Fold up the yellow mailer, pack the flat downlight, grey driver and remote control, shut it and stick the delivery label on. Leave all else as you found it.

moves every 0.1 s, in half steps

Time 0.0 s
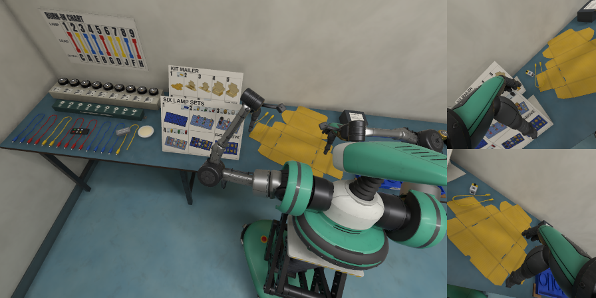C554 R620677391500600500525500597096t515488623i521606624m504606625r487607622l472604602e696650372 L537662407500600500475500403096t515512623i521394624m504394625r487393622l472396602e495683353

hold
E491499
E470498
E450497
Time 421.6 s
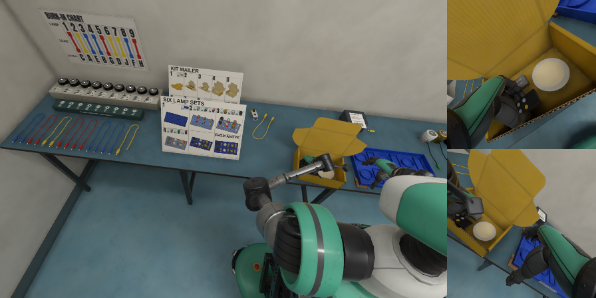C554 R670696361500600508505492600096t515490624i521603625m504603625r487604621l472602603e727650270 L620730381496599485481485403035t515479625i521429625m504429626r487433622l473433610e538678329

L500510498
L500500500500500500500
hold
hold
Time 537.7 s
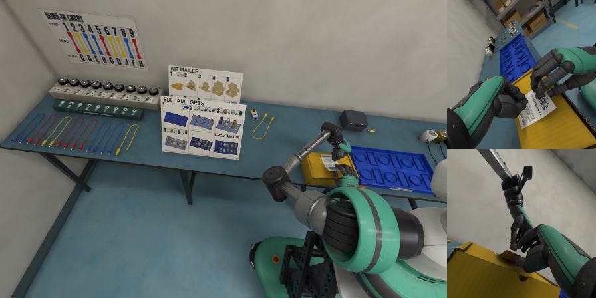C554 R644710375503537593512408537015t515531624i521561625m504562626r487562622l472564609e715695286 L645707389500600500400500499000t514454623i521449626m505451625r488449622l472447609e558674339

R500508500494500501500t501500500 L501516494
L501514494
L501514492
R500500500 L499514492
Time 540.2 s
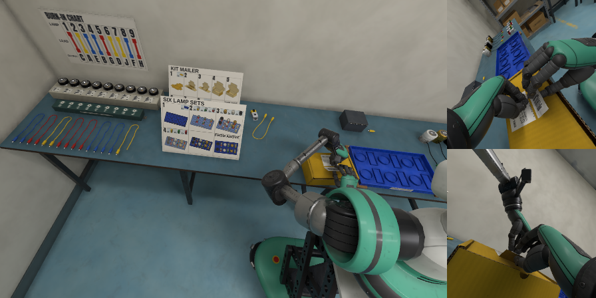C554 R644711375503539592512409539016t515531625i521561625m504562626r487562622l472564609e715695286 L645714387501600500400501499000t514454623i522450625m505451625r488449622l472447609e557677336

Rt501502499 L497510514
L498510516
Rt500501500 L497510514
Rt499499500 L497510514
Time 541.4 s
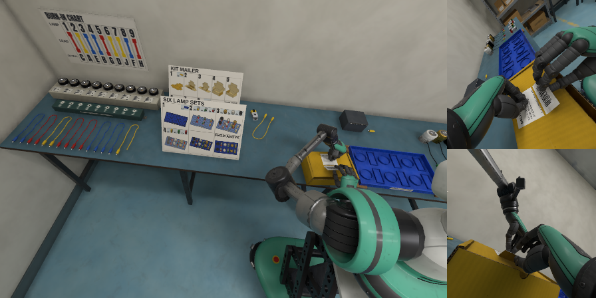C554 R644711375503539592512409539015t515532624i521561625m504562626r487562622l472564609e715695286 L645714394501600500400501499000t514454623i522450625m505451625r488449622l472447609e561675339

L498512516
L497512514
hold
hold
L496510504
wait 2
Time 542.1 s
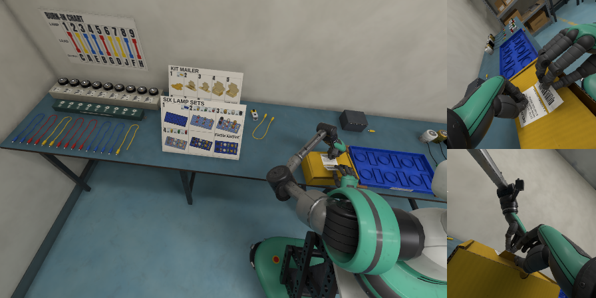C554 R644711375503539592512409539015t515532624i521561625m504562626r487562622l472564609e715695286 L645714396501600500400501499000t514454623i522450625m505451625r488449622l472447609e562675340

R502500500
R502500496
R501500492 L496512504
R501498492
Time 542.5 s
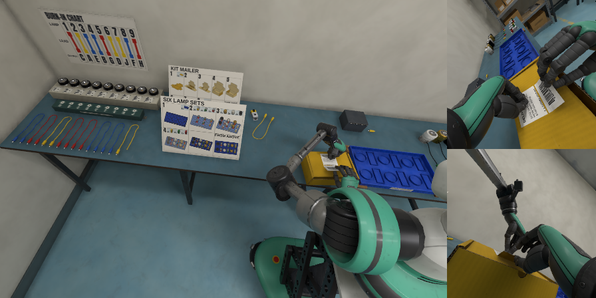C554 R644711374503539592512409538015t515532624i521561625m504562626r487562622l472564609e715695285 L645714396501600500400501499000t514454623i522450625m505451625r488449622l472447609e562675340

R501498492
R499500492
R499500492
R501500494
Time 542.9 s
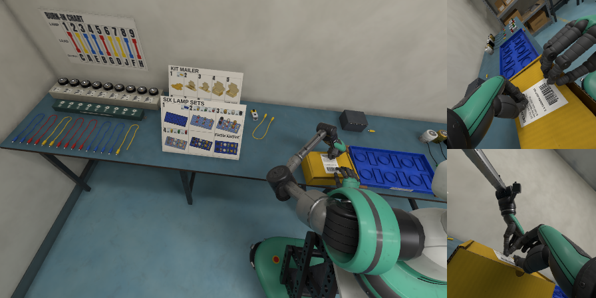C554 R644710372503539592512409539015t515532624i521561625m504562626r487562622l472564609e716695284 L645714396501600500400501499000t514454623i522450625m505451625r488449622l472447609e562675340

R501500492
R501500492
R499498492
R499498492
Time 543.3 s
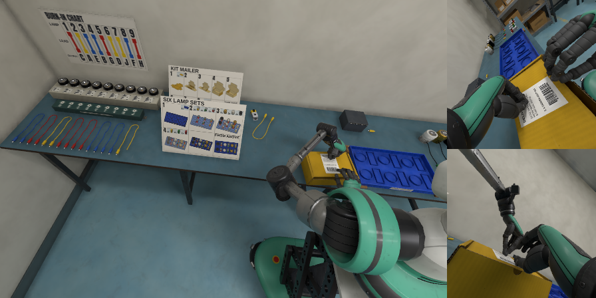C554 R645710369503539592512409539015t515532624i521561625m504562626r487562622l472564609e717695283 L645714396501600500400501499000t514454623i522450625m505451625r488449622l472447609e562675340

R499498492
R501498492
R499498494
R500500498
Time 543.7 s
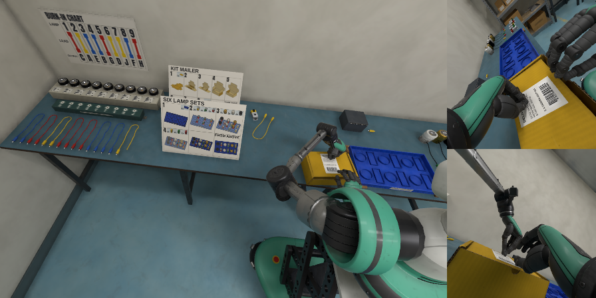C554 R645710368503539592512409539015t515532624i521561625m504562626r487562622l472564609e717695282 L645714396501600500400501499000t514454623i522450625m505451625r488449622l472447609e562675340

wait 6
R500502504
hold
R498500504
hold
hold
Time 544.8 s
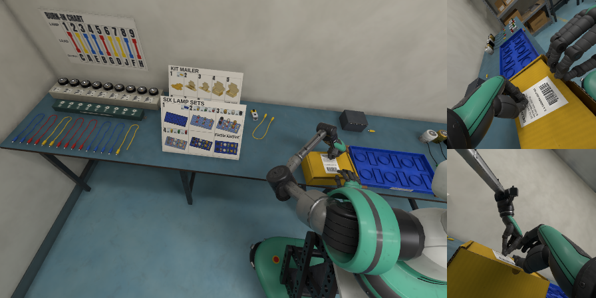C554 R644710368503539592512409538015t515532624i521561625m504562626r487562622l472564609e717695282 L645714396501600500400501499000t514454623i522450625m505451625r488449622l472447609e562675340

R502504480493494493500
R504506457485488487500e540484482
R505508449481486486500
R504512457481488488500
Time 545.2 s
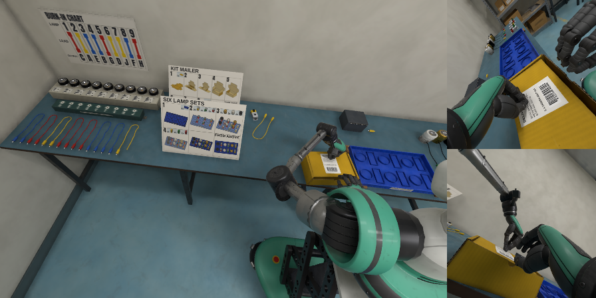C554 R645711360500547588503412547015t515532624i521561625m504562626r487562622l472564609e723692279 L645714396501600500400501499000t514454623i522450625m505451625r488449622l472447609e562675340

R501528474479492494500
R499544490478498498500
R498552500478500498500
R498550504480500500500
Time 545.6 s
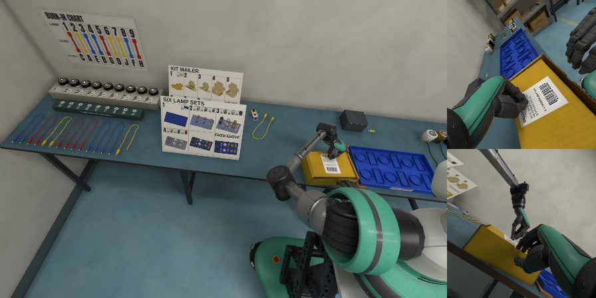C554 R645718356499558581499419558015t515532624i521561625m504562626r487562622l472564609e725692276 L645714396501600500400501499000t514454623i522450625m505451625r488449622l472447609e562675340

R499534510488500499500
R499518514
R500510516498500500500
R500510516
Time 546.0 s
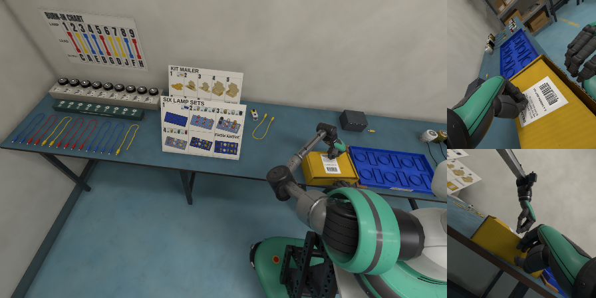C554 R645725358499564577498423564015t515532624i521561625m504562626r487562622l472564609e724692277 L645714396501600500400501499000t514454623i522450625m505451625r488449622l472447609e562675340

hold
hold
hold
L495512509
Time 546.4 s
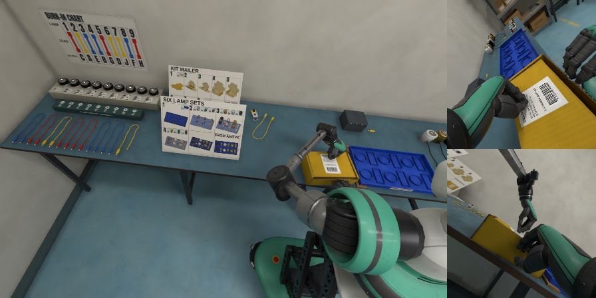C554 R645725359499564576499424564015t515532624i521561625m504562626r487562622l472564609e723692277 L645714396501600500400501499000t514454623i522450625m505451625r488449622l472447609e562675340

L494510517
L492510525
L493510527
L486510521
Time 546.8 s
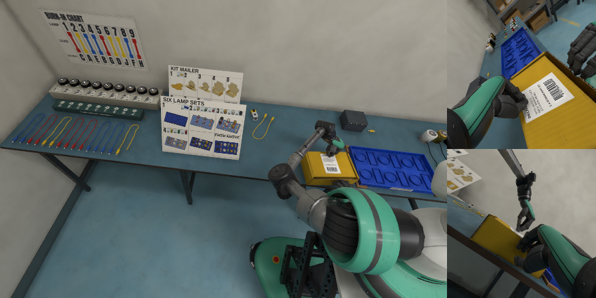C554 R645726359499565576499424565015t515532624i521561625m504562626r487562622l472564609e723692277 L644714400501600500400501499000t514454622i522450625m505451625r488449622l472447609e563674342

L477510514
L469510507
R498500502 L466510501
hold
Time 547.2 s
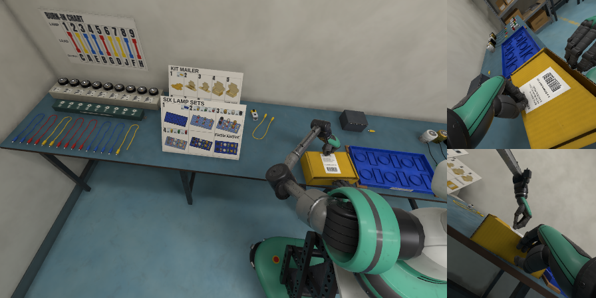C554 R645726359499565576499424565015t515532624i521561625m504562626r487562622l472564609e723692277 L640714401501600500400501499000t514454622i522449626m505451625r488449622l472447609e561673341

L502510500
L520512500
L530510501
L532510501
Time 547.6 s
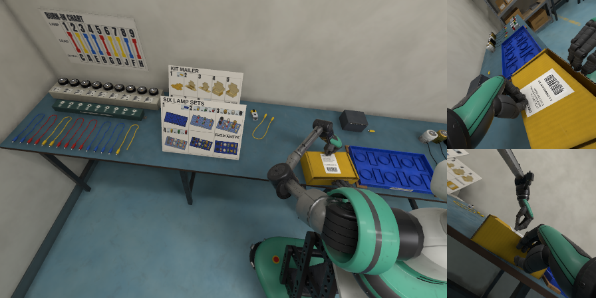C554 R644725359499565576498424564015t515532624i521561625m504562626r487562622l472564609e723692277 L642714401501600500400501499000t514454622i521451625m505451625r488449622l472447609e563673342

L534510501
L532510499
L532510499
L525510493
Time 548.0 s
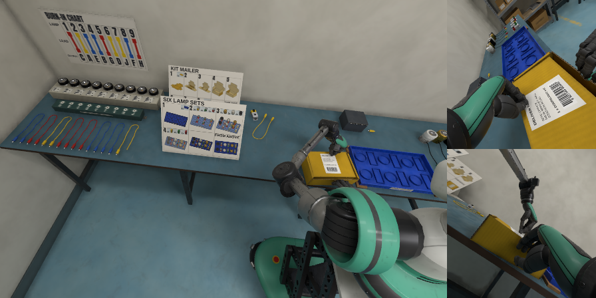C554 R644726359499565576499424565015t515532624i521561625m504562626r487562622l472564609e723692277 L649714401501600500400501499000t513454622i521451625m505450625r488449622l472447609e568673343

L516508480
L505510471
L501510466m500508496
L498510464
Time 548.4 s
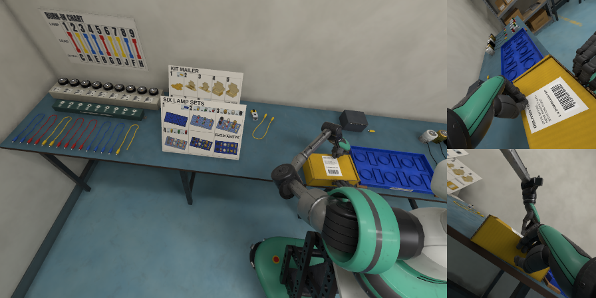C554 R644725359499564577499423564014t515532624i521561625m504559625r487562622l472564609e723692277 L651714397501600502400501499000t513453622i521450625m505450625r488449622l472447609e567674342

Rm499502500 L500510464
Rm499505501 L495512466
Rm499507503 L481512472
Rm499509504 L472514479
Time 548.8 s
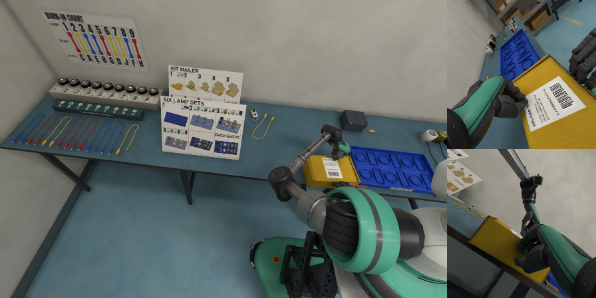C554 R644725358499564577498423564010t515532624i521559625m504555622r487561621l472564609e723692276 L649714394502600503400502498000t513452622i521450625m504447626r488449622l472447609e563676340

Ri500502501m499511505 L466514481
Ri500503501m499513505r501502501 L464516483
Ri500505502m499514506 L464516485m501512494
Ri500507502m499515506r501500500 L466516483
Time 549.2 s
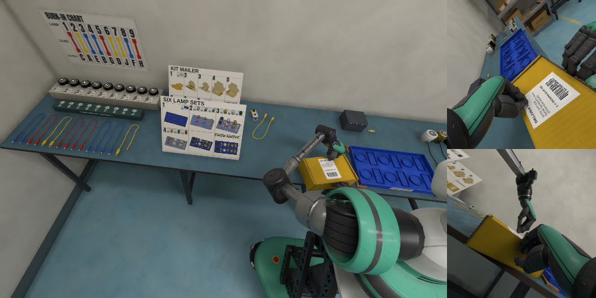C554 R644725357499564577498423564010t515532624i521557624m504557624r488563622l472564609e723692276 L642714394502600503400502498000t512451621i521450625m503447626r488449622l472447609e558676338

Ri500508502m499515505r500499500 L464516483
Ri500509502m499515504 L472516479
Ri501510503 L485516469
Ri501512503m499513504 L498514458
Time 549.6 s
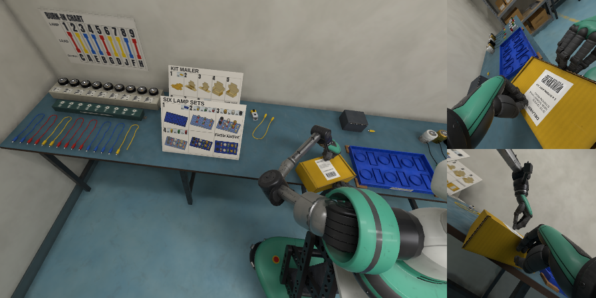C554 R644725357499564577498423564011t515532624i520556624m504560625r488562622l472564609e723692276 L637714393501600504400502498000t512451621i521450625m502448625r488449622l472447609e554676336

Ri501513504m498514504 L503514451
Ri501512502 L500514462t506479489
Ri501507501m500502500 L499512470
Rm500499499 L504510478
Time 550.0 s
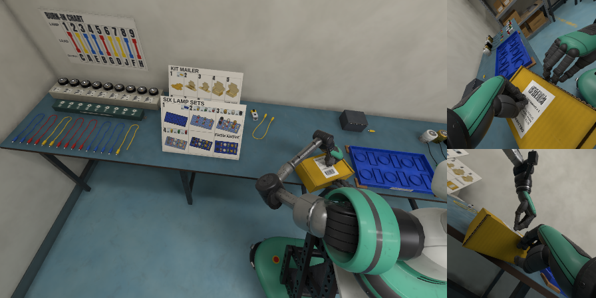C554 R645726359499564576499424564020t515532624i521564626m503570628r488562622l472564609e723692277 L638714384501600501400501499000t513451621i521450625m503450625r488449622l472447609e551677333

Ri501505501m501497499 L517510486
Rm501495498 L528510495t506479488
Ri501505501m501493498 L532510499
Ri500504501 L532510501
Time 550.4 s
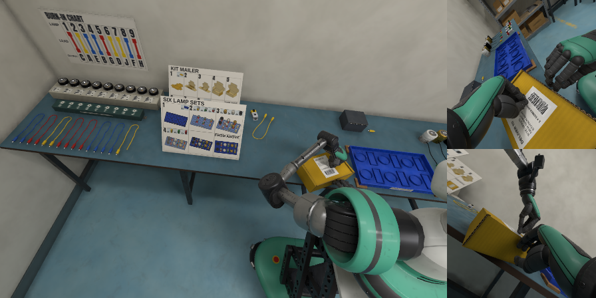C554 R645726359499565576499424565017t515532624i521564626m504564626r488562622l472564609e723692277 L643715384501600501400501499000t513452621i521451625m503451624r488449622l472447609e554678334

Ri500503501m500497499 L532510499
L532510499
Ri500502501m500499500 L532508501
L526508495
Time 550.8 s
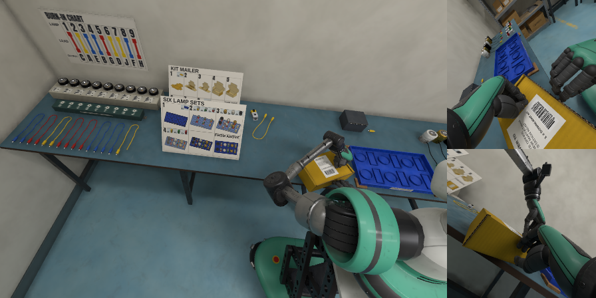C554 R644726359499565576499424565016t515532624i521564626m504562625r488562622l472564609e723692277 L650715384501600500400501499000t513452621i521451625m503451624r488449622l472447609e559678336

L513508487
Ri500501500 L506508477
L501508474
Ri500501500 L499510474
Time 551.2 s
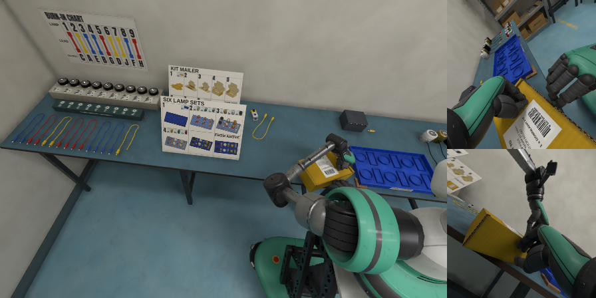C554 R645726359499565576499424565016t515532624i521563626m504562625r488562622l472564609e723692277 L651715380501600501400501499000t513451621i521451625m503451624r488449622l472447609e559679335

L498510476
Ri500501500 L496508476
Ri500500499 L490510481
L483510486
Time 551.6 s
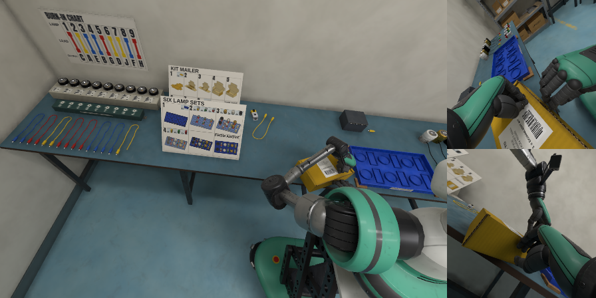C554 R645726360499565576499424565016t515532624i521563625m504562625r488562622l472564609e723692277 L650715376501600501400501499000t513451621i521451625m503450625r488449622l472447609e557680333

Ri500499500 L475510492
Ri500499500 L469510495i497518492m502509496r500504500l500504500
L468510497
Ri500499500 L468510499t505479489i497518492
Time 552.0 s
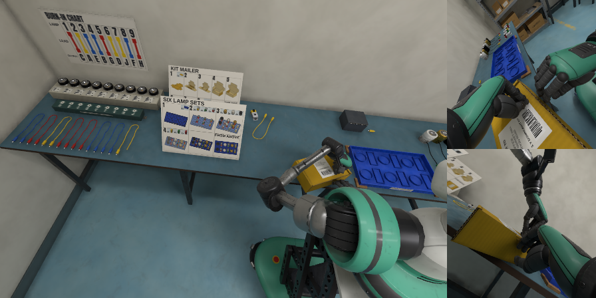C554 R645726359499565576499424565015t515532624i521562625m504562625r488562622l472564609e723692277 L645715375501600501400501499000t514452621i523451625m505450625r488452622l472450609e553680331

L468510499m500509496
L468510499
L468510499
L474510501
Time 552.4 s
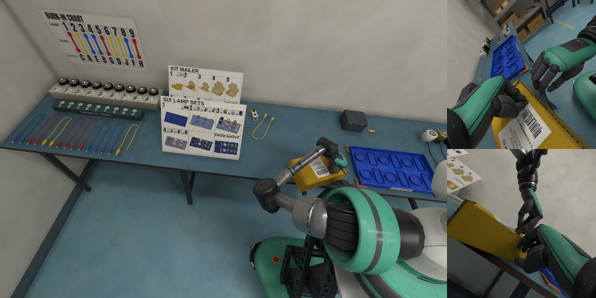C554 R645726359499565576499424565015t515532624i521562625m504562625r488562622l472564609e723692277 L639715375501600501400501499000t513452621i522451625m505450625r488453622l472451609e548679329

L484510500
hold
hold
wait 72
Re506496518
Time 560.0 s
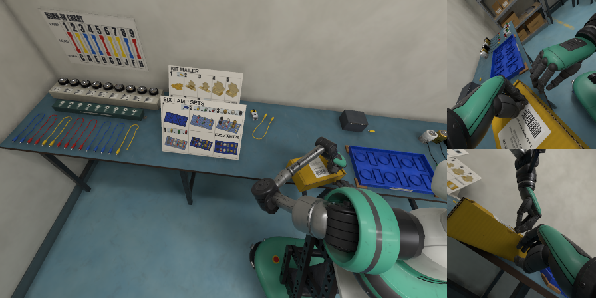C554 R645726359499565576499424565015t515532624i521562625m504562625r488562622l472564609e723692277 L638715375501600501400501499000t513452621i522451625m505451625r488453622l472451609e547679328

Re509494531
Re509492535
R491500495 L494500501
R483500486500498500500 L494488499
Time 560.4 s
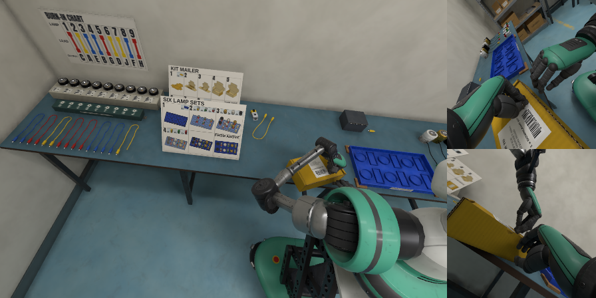C554 R644726359499564576499424564015t515532624i521562625m504562625r488562622l472564609e724691283 L638715375501600501400501499000t513452622i522451625m505451625r488453622l472451609e547679328

R476500480 L496476500
R476500480500496500500 L498470500t504485493i498510495m500506496r500496500l500496500
R468502481e480510504 L496474517
R458502484 L490480537500502500500t506478488i498515492m500508495
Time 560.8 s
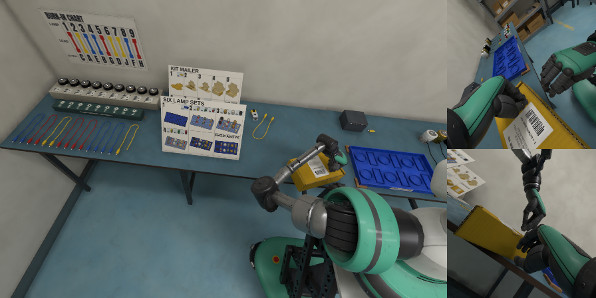C554 R640726356498564576497424564015t515532624i521562625m504562625r488562622l472564609e721693282 L637710375501600500400501499000t513452621i521451625m504450625r488451622l472449609e547677330

R453502489 L485484550
R451504489 L481486554
R451502489 L481486554t506479489
R451498491 L483488552500502502500i499515493
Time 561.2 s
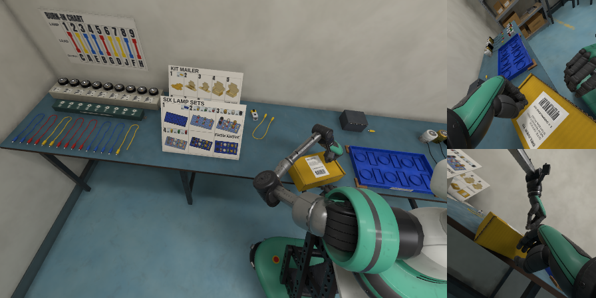C554 R628726353497564576497424564015t515532624i521562625m504562625r488562622l472564609e712697282 L633707387501600500400501500000t512451621i521451625m502450625r488449622l472447609e549674335

R451498493 L483488552
R453498495e457508514 L483488552i499515493m503508496
R468500503 L481486552500502500500
R487500513 L481484552
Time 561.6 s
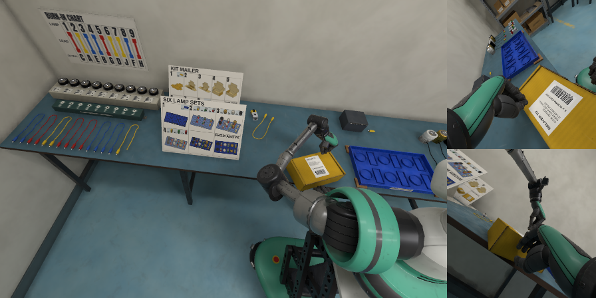C554 R619726352498564577497423564015t515532624i521562625m504562625r488562622l472564609e704699284 L630704398500600500400500501000t513451621i521451625m504449625r488449622l472447609e553671340

R500500518 L488490537
R502498520
R502498518 L500498502
R502498518 L498498498
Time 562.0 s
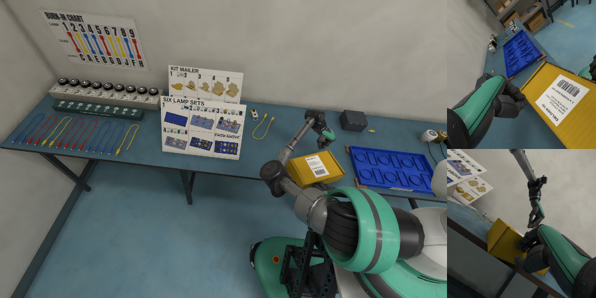C554 R619726356497565576497424564015t515532624i521561625m504562625r488562622l472564609e704699286 L628703403500600500400500502000t513451621i521451625m504449625r488449622l472447609e555669342

R502498518
R502498520
R502500520
R502500520
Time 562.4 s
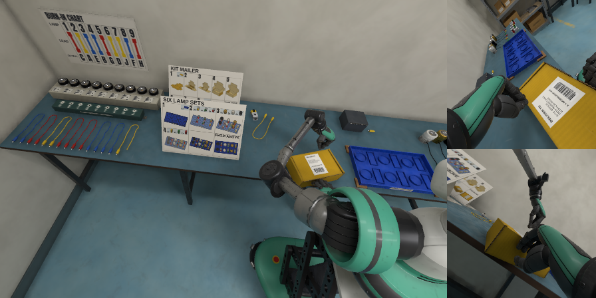C554 R619726360497564576497424564015t515532624i521561625m504561625r488562622l472564609e704698287 L628703403500600500400500502000t513451621i521451625m504449625r488449622l472447609e554669342

R502500518
R500500518
R500500518
R502500520
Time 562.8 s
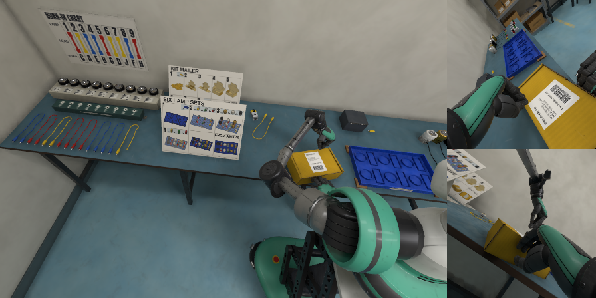C554 R619726364497564576497423564015t515532624i521561625m504561625r488562622l472564609e703698289 L628703403500600500400500502000t513451621i521451625m504449625r488449622l472447609e554669342

R503500514
Rm500501500
hold
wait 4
R500498498 L500500502
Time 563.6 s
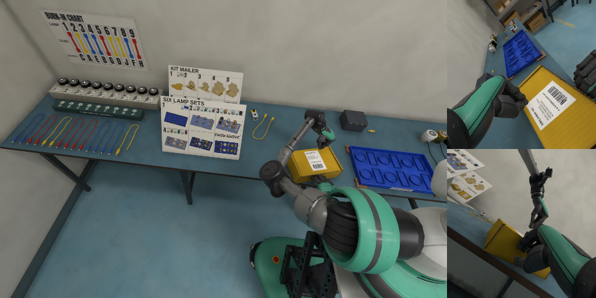C554 R620726365497564576497424564015t515532624i521561625m504561625r488562622l472564609e703698290 L628703403500600500400500502000t513451621i521451625m504449625r488449622l472447609e554669342

hold
hold
R499500506500502500500 L503500506
R499500514 L503500510
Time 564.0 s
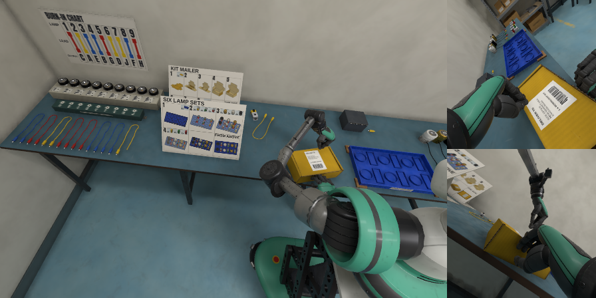C554 R620726366498564576497424564015t515532624i521561625m504562625r488562622l472564609e703698290 L628703404500600500400500502000t513451621i521451625m504449625r488449622l472447609e555669342

R500500518 L501500512
R500500520500502500500 L501500512
R498500520 L503500514
R498500518500502502500 L503498514
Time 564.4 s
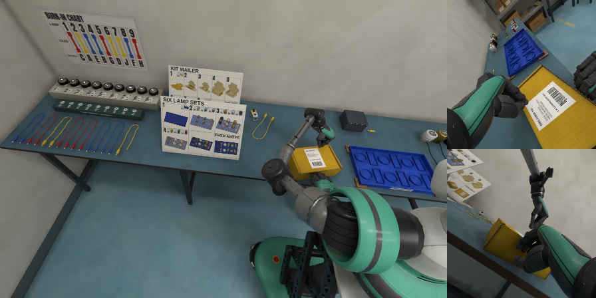C554 R620726370499564576498424564015t515532624i521561625m504562625r488562622l472564609e701698291 L629703406500600500400500502000t513451621i521451625m504449625r488449622l472447609e557668344

R498500518 L503498512
R500500518500502500500 L503500512
R500498520 L503500512
R500500520500504500500 L503498514
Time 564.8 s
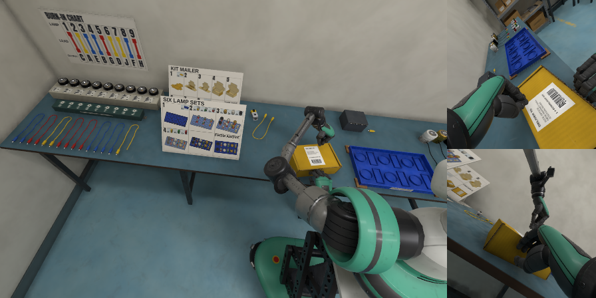C554 R619726374499564577500423564015t515532624i521561625m504562625r488562622l472564609e700698293 L629703409500600500400500502000t513451621i521451625m504449625r488449622l472447609e559667345

R500500518 L501498514
R500500518 L501500514
R500500518500502500500 L501500514
R500500518 L503500512
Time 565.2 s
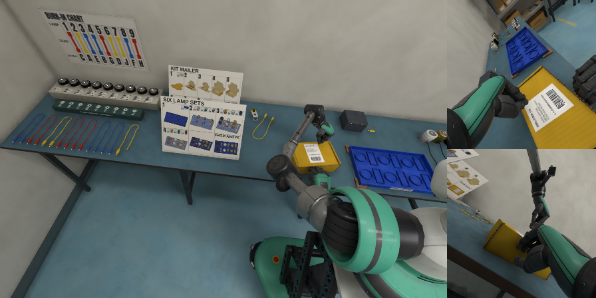C554 R619726378501564577501423564015t515532624i521561625m504562625r488562622l472564609e698698295 L630703412500600500400500502000t513451621i521451625m504449625r488449622l472447609e561666347

R499498510 L501500508
hold
L500498500
R500500500
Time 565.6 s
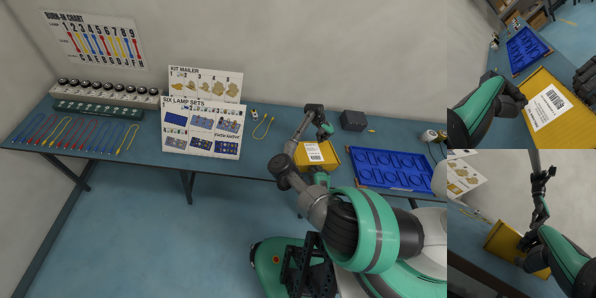C554 R619726379501564577501423564015t515532624i521561625m504562625r488562622l472564609e697698295 L630703413500600500400500502000t513451621i521451625m504449625r488449622l472447609e562665347

hold
hold
R508500499500494500500 L495506507500496500500
R516500496500490500500 L489512515500492500500
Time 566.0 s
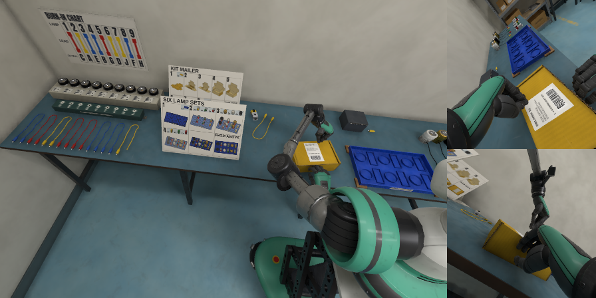C554 R620726379500564577500423564015t515532624i521561625m504562625r488562622l472564609e698697295 L630703413500600500400500501000t513451621i521451625m504449625r488449622l472447609e562665347

R518498496500488500500 L486516519500490500500
R518498496500488500500 L488516517500492500500
R522498498500492500500 L485518515500492500500
R524498500 L487518515500492500500
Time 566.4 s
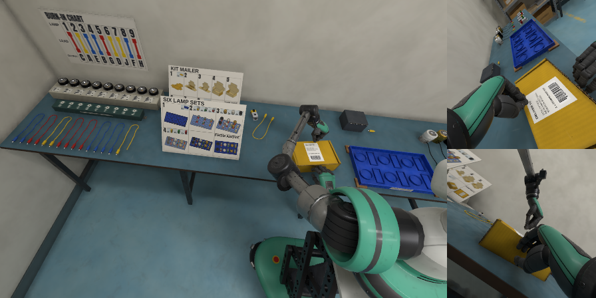C554 R624726378494564576495423564015t515532624i521561625m504562625r488562622l472564609e706696295 L626707418500600500400500493000t513451621i521451625m504449625r488449622l472447609e562665347

R526498503 L491520511500494500500
R524498504 L496518504
R519500506 L500520500
R511500507 L502518498
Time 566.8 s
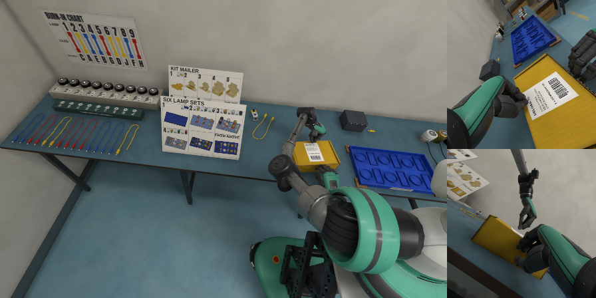C554 R629726379494564576495423564015t515532624i521561625m504562625r488562622l472564609e710695294 L626712419500600500400500492000t513451621i521451625m504449625r488449622l472447609e563666347

R507500505 L502512498
L500504500
hold
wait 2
L500504500
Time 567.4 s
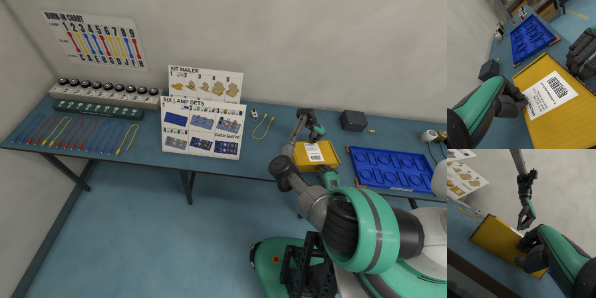C554 R629726380494564576495423564015t515532624i521561625m504562625r488562622l472564609e711695294 L626713419500600500400500492000t513451621i521451625m504449625r488449622l472447609e563667346

L500508500
L500510500
L500510500
L500510498
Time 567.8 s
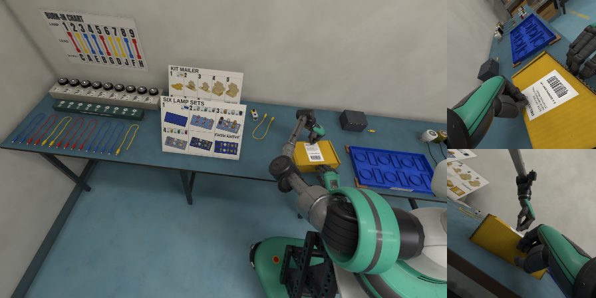C554 R629726380494564576495423564015t515532624i521561625m504562625r488562622l472564609e710695294 L626714419500600500400500492000t513451621i521451625m504450625r488449622l472447609e564667346

L500512498
hold
hold
L499510492
L499510486
